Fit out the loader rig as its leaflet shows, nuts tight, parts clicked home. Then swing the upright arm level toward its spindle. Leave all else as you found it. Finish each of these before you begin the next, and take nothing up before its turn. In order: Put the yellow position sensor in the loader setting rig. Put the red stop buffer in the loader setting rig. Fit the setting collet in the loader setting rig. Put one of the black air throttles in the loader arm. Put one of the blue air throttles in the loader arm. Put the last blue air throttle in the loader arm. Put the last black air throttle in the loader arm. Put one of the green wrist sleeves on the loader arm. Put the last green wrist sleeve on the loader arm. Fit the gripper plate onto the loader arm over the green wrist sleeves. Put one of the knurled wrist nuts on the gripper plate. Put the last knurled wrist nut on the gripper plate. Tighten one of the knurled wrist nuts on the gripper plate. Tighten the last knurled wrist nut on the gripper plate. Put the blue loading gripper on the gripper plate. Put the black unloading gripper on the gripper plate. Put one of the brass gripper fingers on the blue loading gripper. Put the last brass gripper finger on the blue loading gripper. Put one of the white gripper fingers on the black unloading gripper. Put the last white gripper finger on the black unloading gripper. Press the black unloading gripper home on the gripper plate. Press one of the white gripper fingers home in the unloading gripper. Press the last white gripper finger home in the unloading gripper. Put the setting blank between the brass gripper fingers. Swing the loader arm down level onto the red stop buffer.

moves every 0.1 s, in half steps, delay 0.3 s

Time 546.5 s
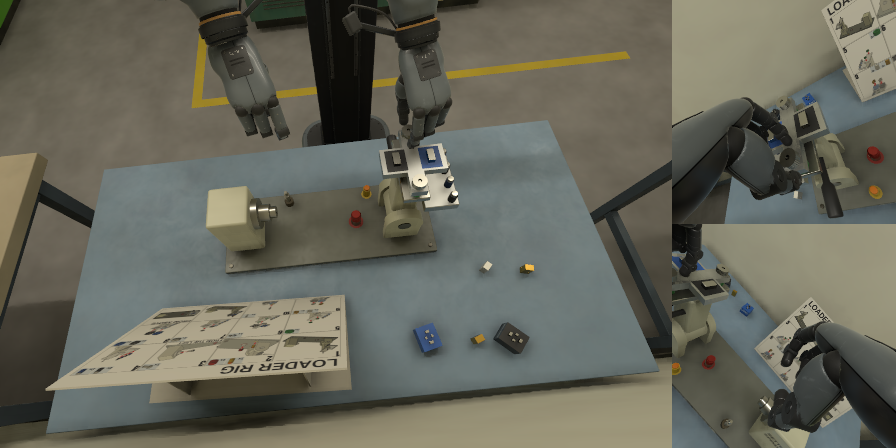C566 R467608342498600500534501406017t517523607i526569609m506544575r487540566e384541411 L528618345501600500465500594020t517479624i526429625m506456574r487460566e604575402

Lt500496500i499507499
Lt500496500i499506500
Lt500498499i500503499
Lt501494498i500507497m500500498r500500498
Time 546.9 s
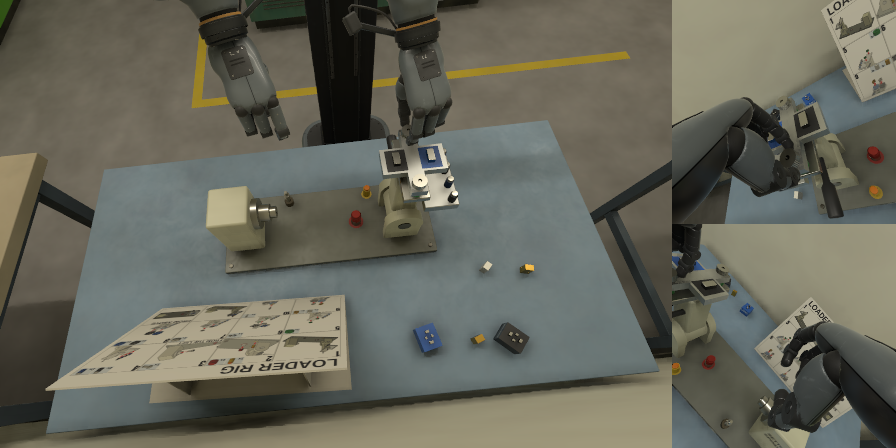C566 R467608342498600500534501406017t517523607i526569609m506544575r487540566e384541411 L527618345501600500465500594011t517474624i525436625m506456574r487460566e604575401

Lt501489497i499511495m500500497r500500497
Lm500500497
Lt501489498i499511497m500500497r500500497
L500500500500510500500m500500497r500500497
L500500500500524500500m500500497r500500497
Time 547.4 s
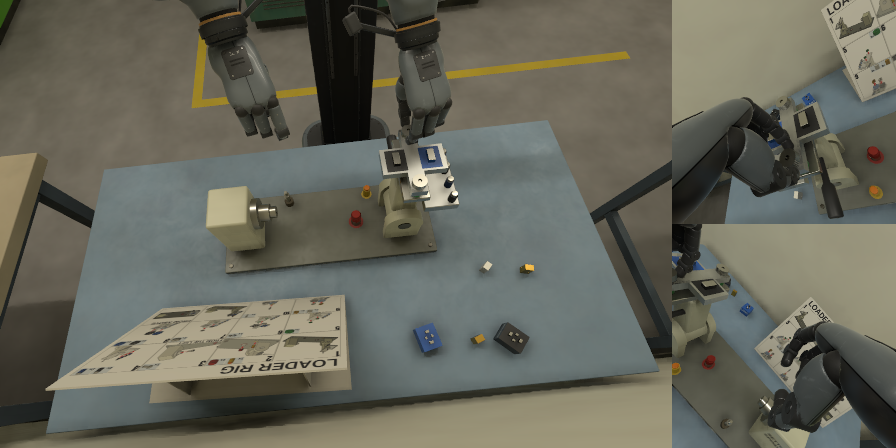C566 R467608342498600500534501406017t517523607i526569609m506544575r487540566e384541411 L527618345501600501465500594010t517473623i525438624m506456572r487460564e604575401

L500500500500542500500m500500497r500500497
L501500498500560500500
L501500498500568500500m500500497r500499498
L500500500500568500500e536474542
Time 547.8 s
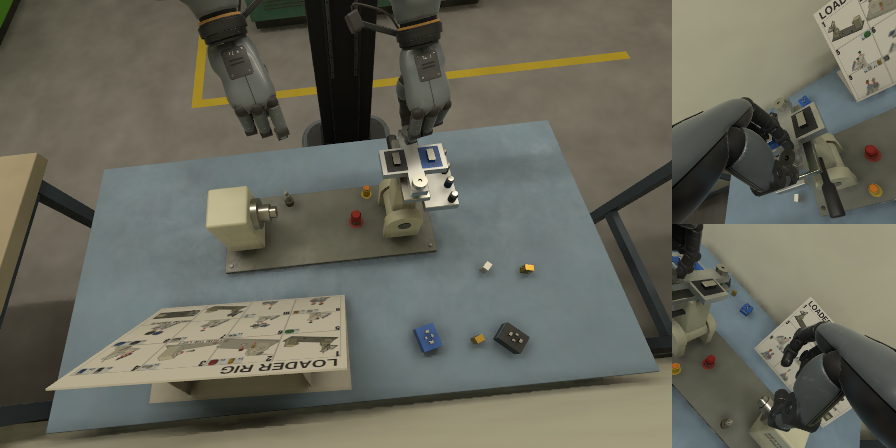C566 R466608342498600500534500406017t517523607i526569609m506544575r487540566e384541411 L527618345501600501477500597009t516472623i525438625m506456568r487460561e608574405

L500500500500560500500t502489497i499511496m500500497r500499498
L500500500501544503500
L501500498501526503500
Lm500499499r500499499
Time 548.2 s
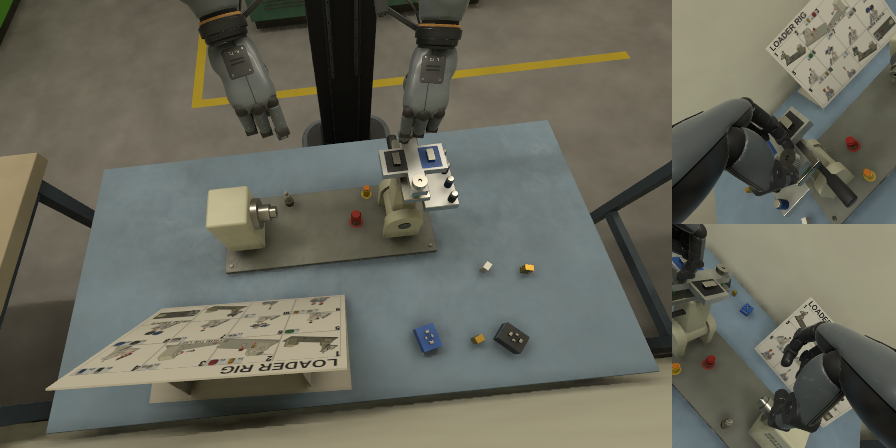C566 R466608342498600500534500406017t517523607i526569609m506544575r487540566e384541411 L527618344502600500525500597009t516472623i525438625m506456565r487459558e614569412

L500500500500502500500
hold
hold
L500500500500510500500
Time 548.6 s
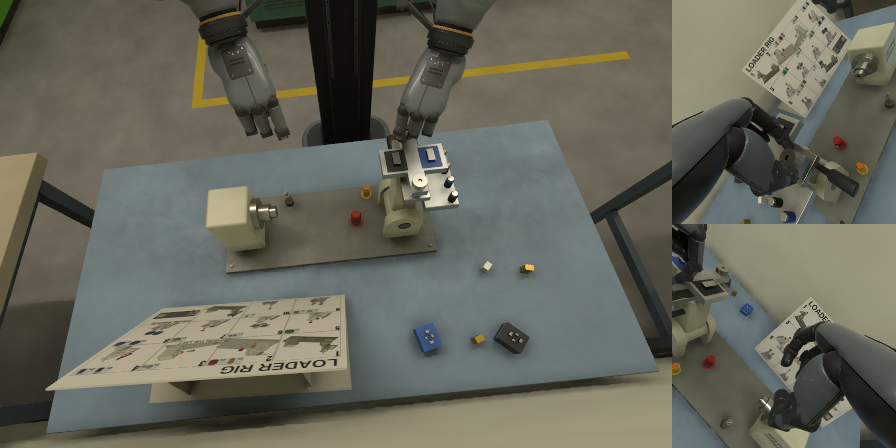C566 R466608342498600500534501406017t517523607i526569609m506544575r487540566e384541411 L527618344501600500541499591010t516473623i525438625m506455563r486458556e616568414

L500500500500522500500
L500500500500538500500
L500500500500554500500
L500500500500560500500
L500500500500560500500
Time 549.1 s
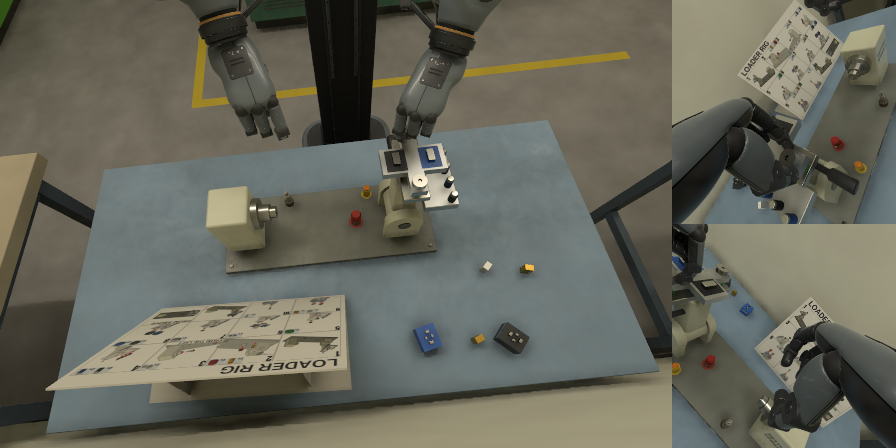C566 R466608342498600500534501406017t517523607i526569609m506544575r487540566e384541411 L527618344501600500551499586010t516473623i525438625m506455563r486458556e616567415

L500500500500552500500
L500500500500540500500
L500500500500524500500
L500500500500510500500
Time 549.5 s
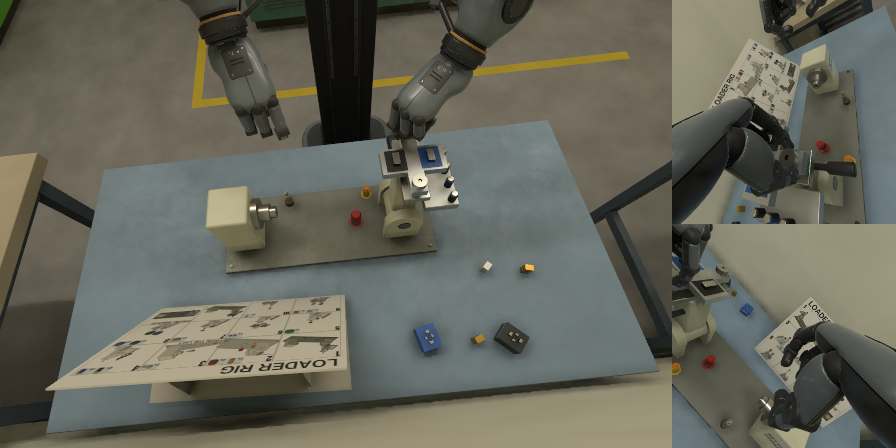C566 R466608342498600500534500406017t517523607i526569609m506544575r487540566e384541411 L526618344501600499583499556010t516472623i525438625m506455563r486458556e616564414

hold
hold
hold
hold
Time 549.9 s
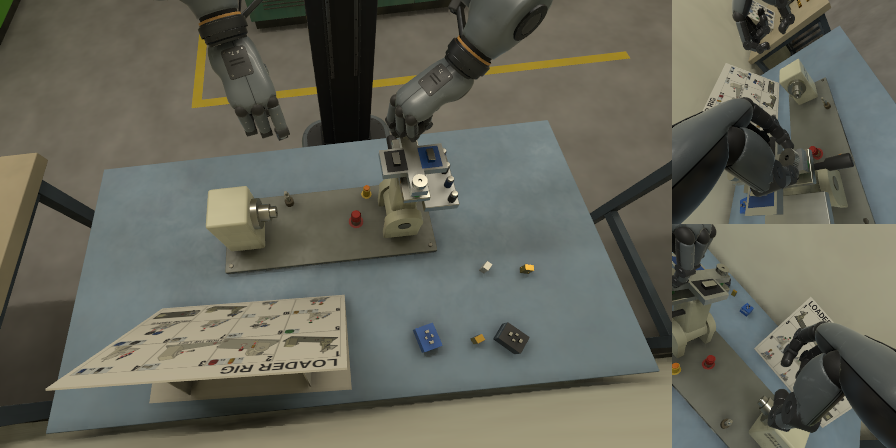C566 R466608342498600500534501406017t517523607i526569609m506544575r487540566e384541411 L526618344501600499590500543010t516472623i525438625m506455563r486458556e615564413

L503500499
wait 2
Lt503486496i499516494m500500501
Lt504477492i498523490r500500501
Lt504476492i498525489
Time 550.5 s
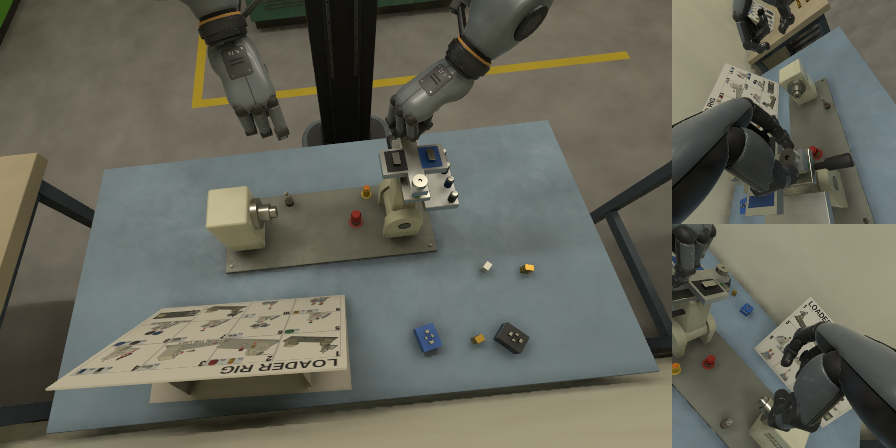C566 R466608342498600500534501406017t517523607i526569609m506544575r487540566e384541411 L526618344501600499590499543010t516472623i525438625m506455563r486458556e615564413

Lt504476492r500499500
L501500498500502500500i498525489
L501500498500506500500m500500499
L501500498500510500500
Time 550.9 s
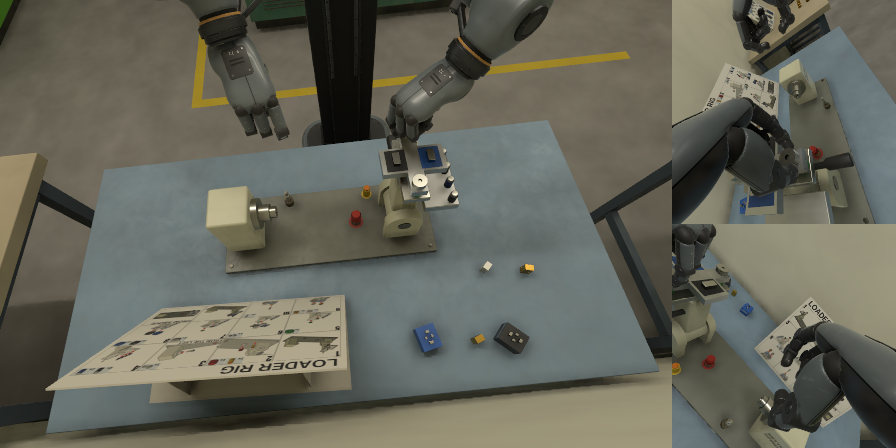C566 R466608342498600500534501406017t517523607i526569609m506544575r487540566e384541411 L526618344501600499590500543008t516471623i525438625m506455564r486457557e615564413

L501500498500518500500
L503500499500522500500
L503500499500524500500
L501500498500524500500
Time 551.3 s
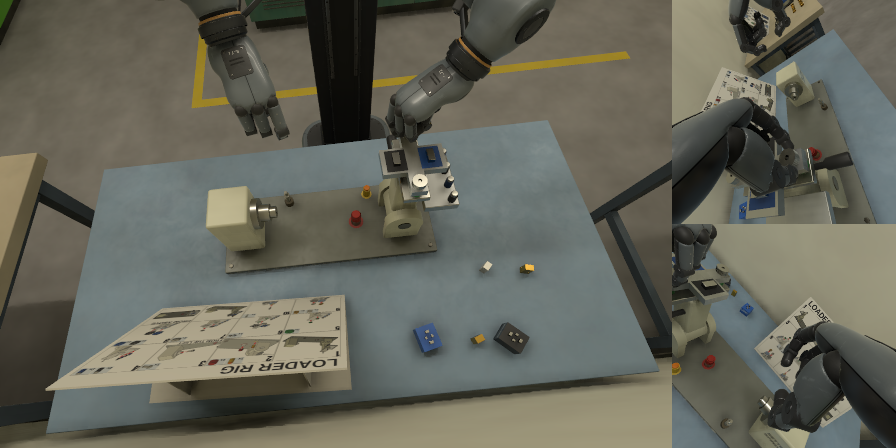C566 R466608342498600500534500406017t517523607i526569609m506544575r487540566e384541411 L526618344501600499593500536008t516471623i525438624m506455563r486457557e615565412

L501500498500524500500e488500484
Re500502500 L501500498500522500500
L501500498501522498500
L501500498501524498500
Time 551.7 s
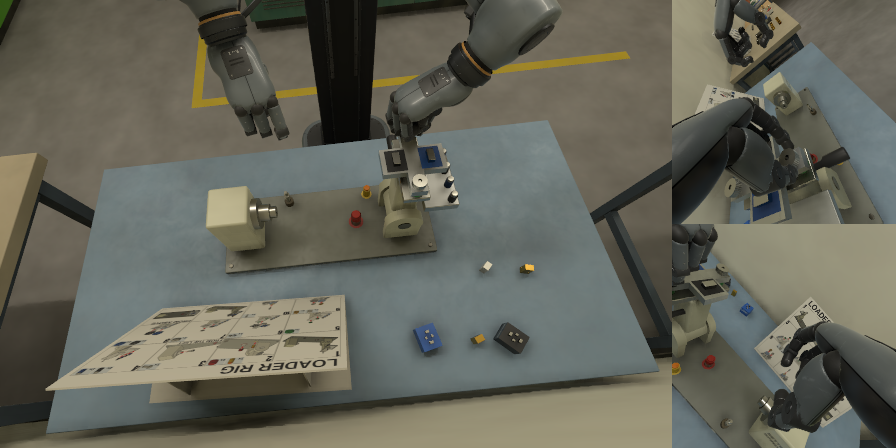C566 R467608342498600500534501406017t517523607i526569609m506544575r487540566e384542411 L526618344500600499598500519008t515471623i525438624m506455563r486457557e613566410

L501500498500524500500
L501500498500524500500
L501500498500524500500
L501500498500524500500
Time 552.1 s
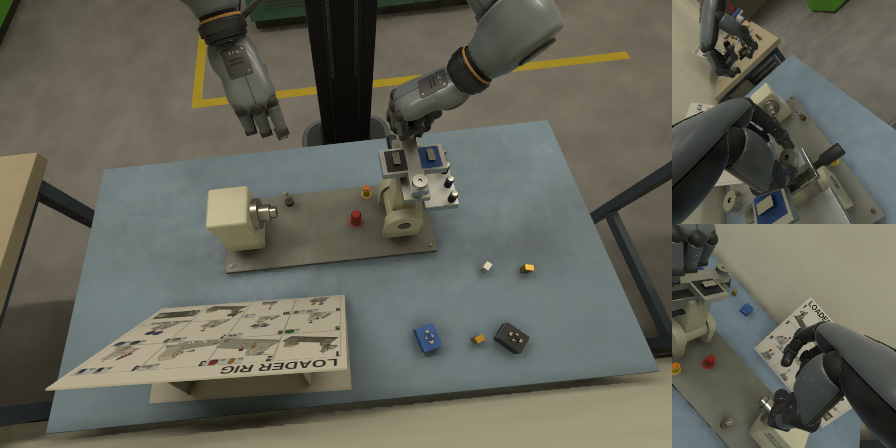C566 R466608342498600500534500406017t517523607i526569609m506544575r487540566e384541411 L526618344501600499600499502008t515471623i525438624m506455563r486457557e610566407

L501500498500524500500t506476492
L500500500500524500500
L500500500500524500500
L500500500500524500500
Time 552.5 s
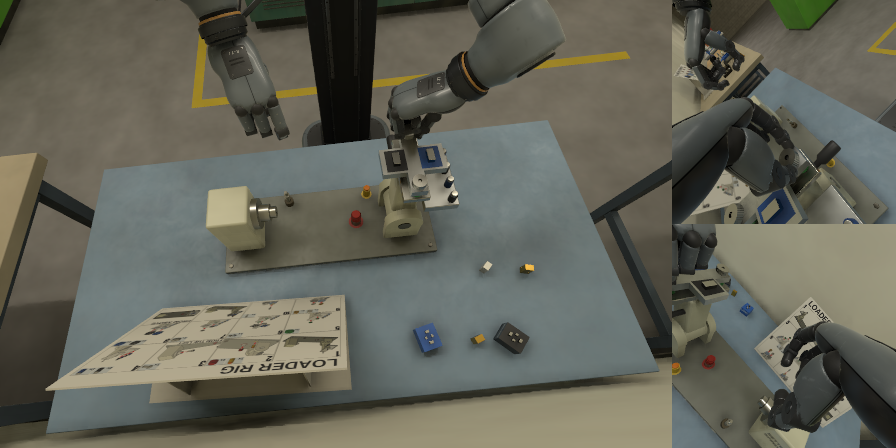C566 R466608342498600500534500406017t517523607i526569609m506544575r487540566e384541411 L526618344500600499599500485008t515471623i525438624m506455563r486457557e608568404

L500500500500522500500
L500500500500522500500
L500500500500518500500
L500500500500512500500
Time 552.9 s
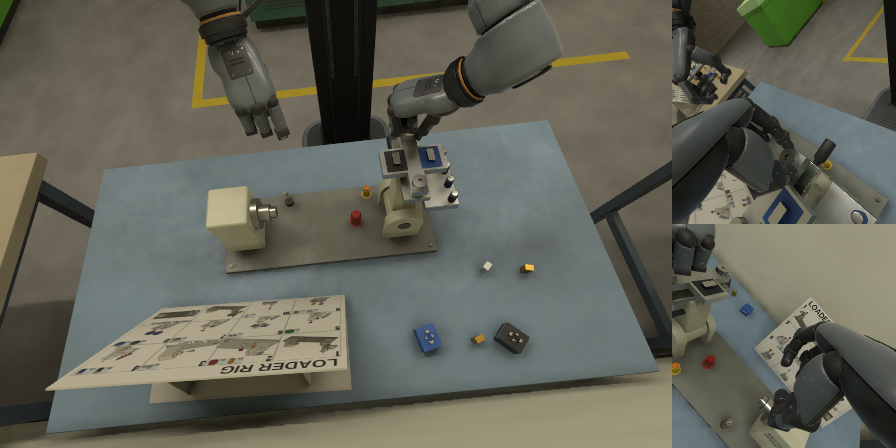C566 R466608342498600500534500406017t517523607i526569609m506544575r487540566e384541411 L525618344500600499595500468008t516471623i525438624m506455563r486457557e605569401

hold
hold
L500500500501502498500
L501500498501504498500
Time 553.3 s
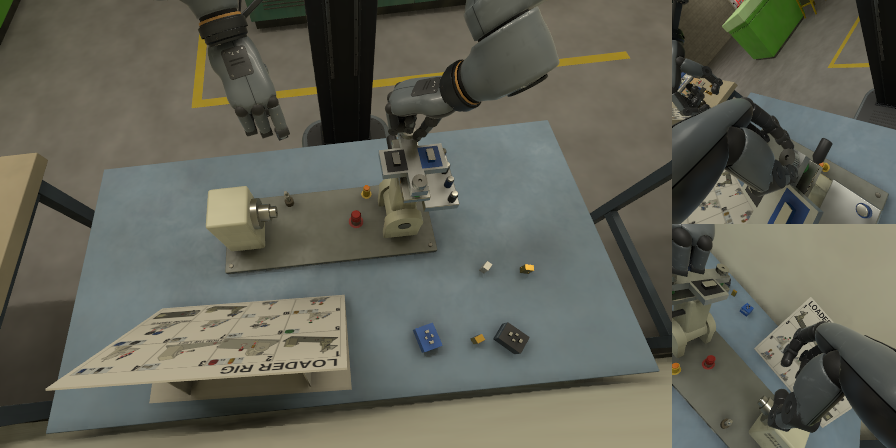C566 R466608342498600500534501406017t517523607i526569609m506544575r487540566e384541411 L525618344499600499591500459008t516471623i525438624m506455563r486457557e603570399

L501500498500508500500
L500500500500514500500
L500500500500518500500
L500500500500518500500t507476491
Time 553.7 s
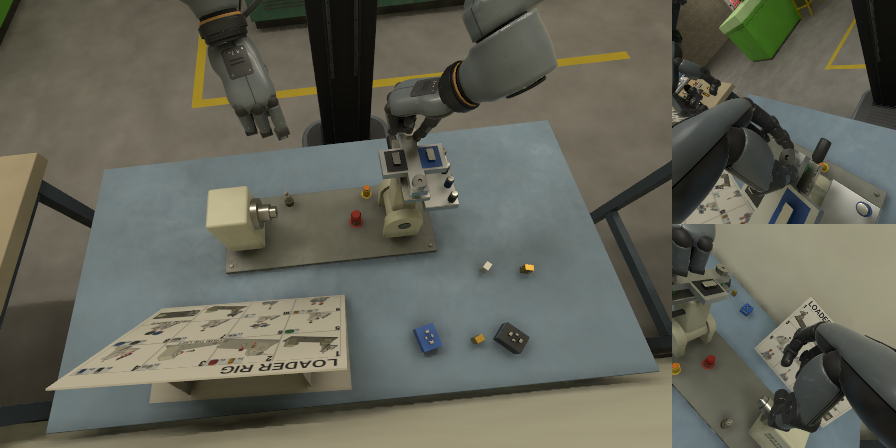C566 R466608342498600500534500406017t517523607i526569609m506544575r487540566e384541411 L525618344500600499590500456008t516471623i525438625m506455563r486457557e602570398

L500500500500518500500
L500500500500520500500
L500500500500520500500
L500500500500518500500
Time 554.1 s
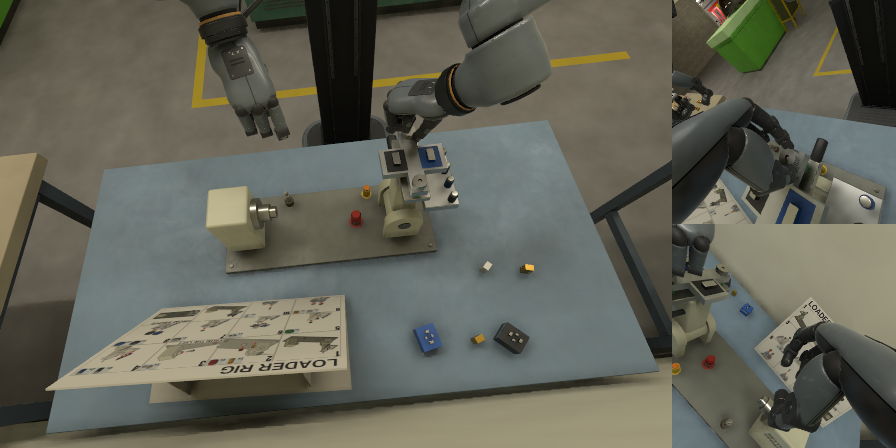C566 R466608342498600500534501406017t517523607i526569609m506544575r487540566e384541411 L525618345500600499583500444008t517471623i525438625m506455563r486457557e599571396

L502500501500518500500
L502500501500518500500
L502500501500518500500t504477492
L502500501500518500500t504484496i499517494e487492490
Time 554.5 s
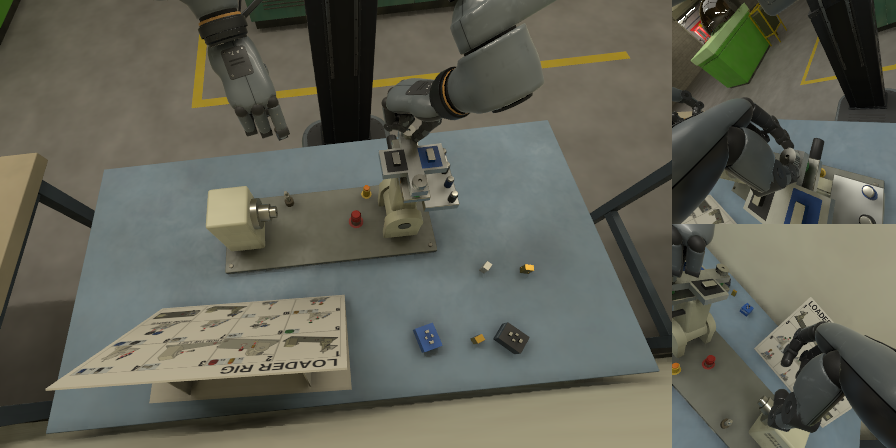C566 R466608342498600500534501406017t517523607i526569609m506544575r487540566e384541411 L525618345499600499574500433009t518471623i525438625m506455563r486457557e596571394

L500500500500518500500t504490498i499512496
L500500500500514500500i499513496
L500500500498510499500i499512496
Lt502487497i499514496
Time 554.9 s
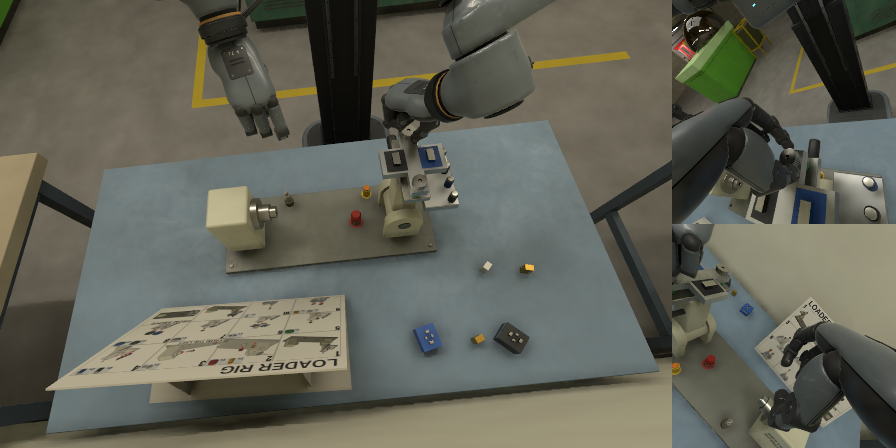C566 R466608342498600500534501406017t517523607i526569609m506544575r487540566e384541411 L525618345499600499566500425009t517472623i525438625m506455563r486457557e594571392

Lt502486497i499515495
Lt502486496
Li499516494
Lt501490498i499511497
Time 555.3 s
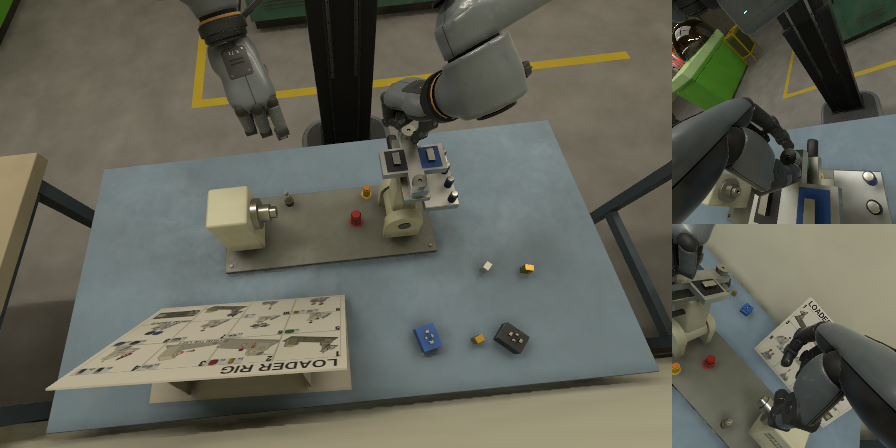C566 R466608342498600500534501406017t517523607i526569609m506544575r487540566e384542411 L525618345499600499561499421010t518472624i525437625m506455563r486457557e592570391

L500502500t501498500i500503500
Lt500501500i500499500
Lt500501500i500499500
L500502500502494501500t500502500i500498500
L498502499502478501500t500502500i500498500
L501502498500456500500t500507500i501492499m500501503r500501502
L503502499500432500500i501493499m500500506r500501505
L503502499502416501500t500504500m500500506r500501505e561492547
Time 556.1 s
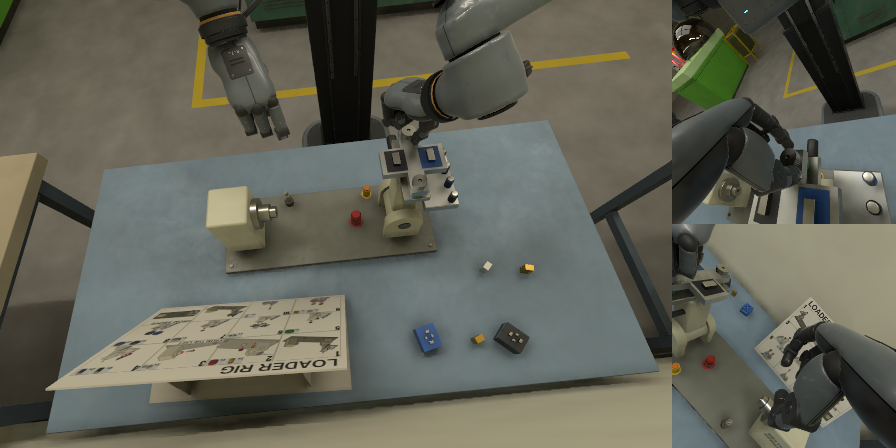C566 R466608342498600500534501406017t517523607i526569609m506544575r487540566e384542411 L525618345499600499564500423013t518475624i525435626m506455563r486457557e593570392

L503500499502408501500t499500500i500499500m500500506r500501505
L503498499500406500500m500501505r500501505
L503500499500406500500m500501505r500501504
L503500499499408502500r500501503
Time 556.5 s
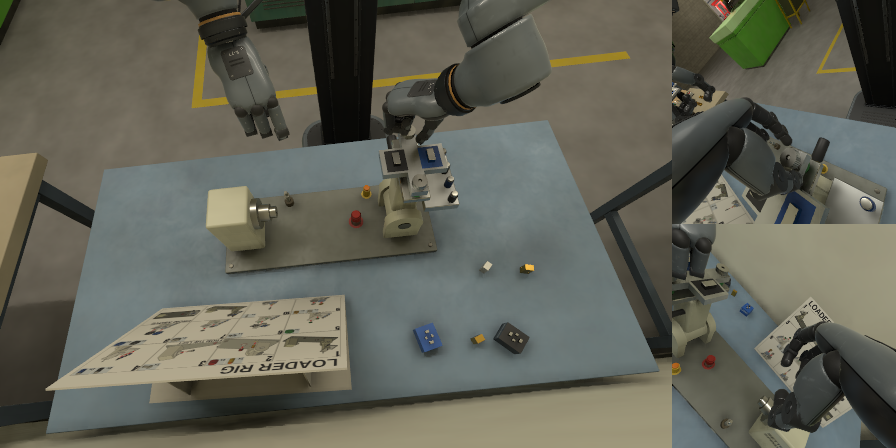C566 R467608342498600500534501406017t517523607i526569609m506544575r487540566e384542411 L525618344501600500594499466022t518480624i526428625m506455569r487458561e605569401

L503498499499410502500
L503498502499412502500
L501498503499412502500
L499500502499412502500
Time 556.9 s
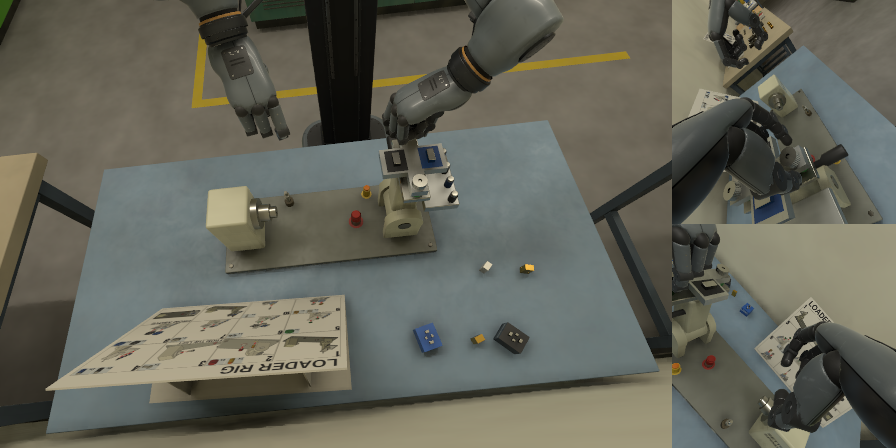C566 R467608342498600500534501406017t517523607i526569609m506544575r487540566e384542411 L526618344501600500594499534020t517479624i526428625m506456575r487460566e614564412

Re501500498 L499500502498410499500e495516493
L499500502498412499500
L499498502498428499500
L502500501498448499500
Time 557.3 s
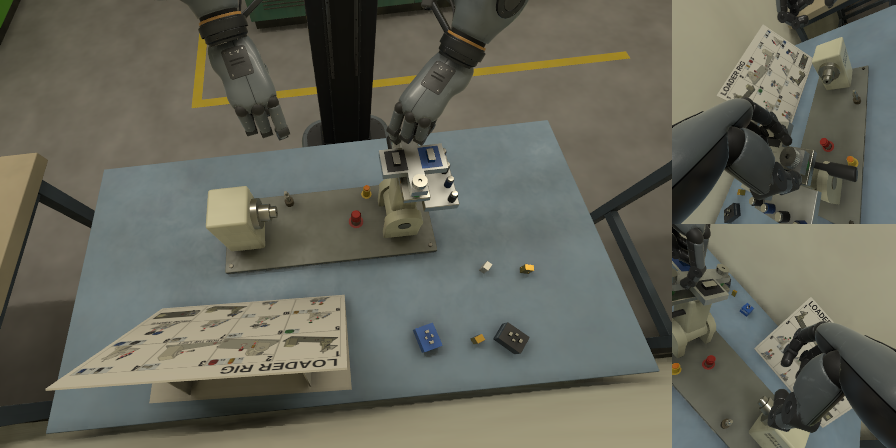C566 R467608342498600500534501406017t517523607i526569609m506544575r487540566e384542411 L527618344501600501554499584020t516479624i526428625m506456575r487460567e616566414

L506500497498470499500
hold
L510502499
R503500499
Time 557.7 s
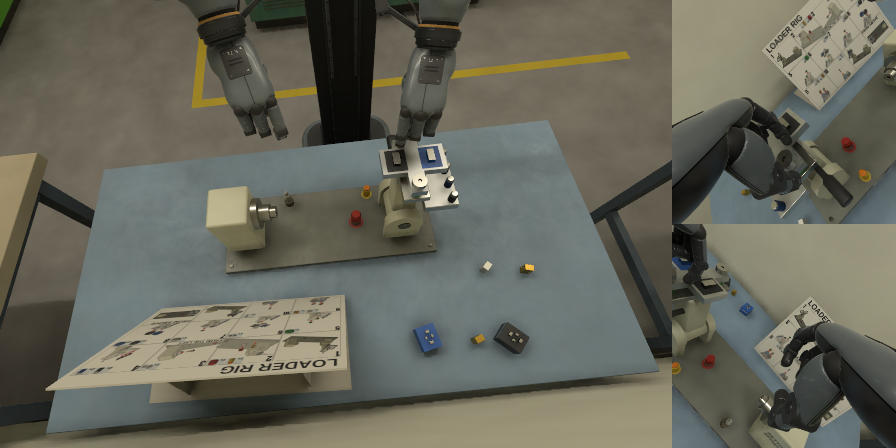C566 R466608342498600500534500406017t517523607i526569609m506544575r487540566e384542411 L526618345500600501510499600020t516479624i526428625m506456575r487460567e612570409

hold
Lt501497500i500502500
L499502502503500499500t500495500i499505500
Lt500495500
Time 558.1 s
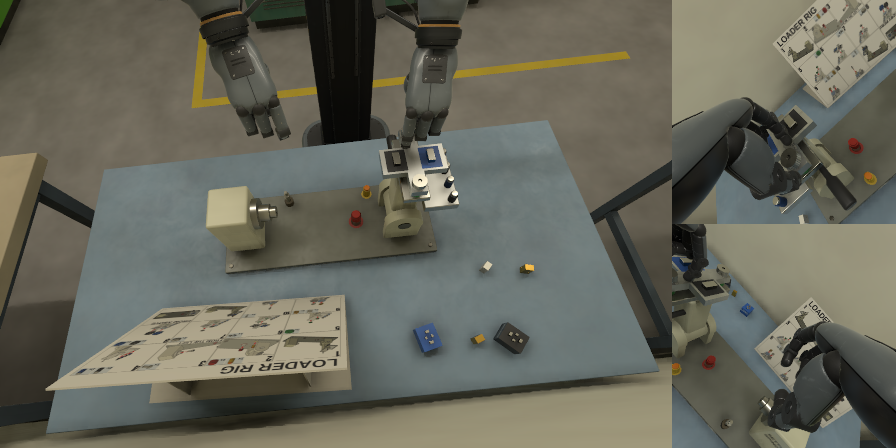C566 R467608342498600500534501406017t517523607i526569609m506544575r487540566e384542411 L528618345500600500507500600020t516479624i526428625m506456575r487460567e612570410

Lt500496500i500505500
L501504503501500498500t500496500i499505500
Lt500501500i499505500
Li499505500
